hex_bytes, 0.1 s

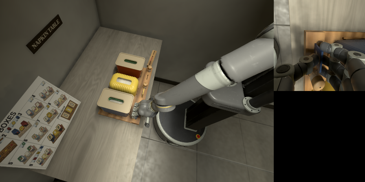R 61 758 249, -36 93 9, -91 -37 20, 0, tips 0 -13 175, 30 9 178, 0 10 179, -30 8 178. Base. Camera 836, 6 88 48, 100 -7 0

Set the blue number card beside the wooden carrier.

800800800800800800FFF800800800800800800800800800800800800800800800
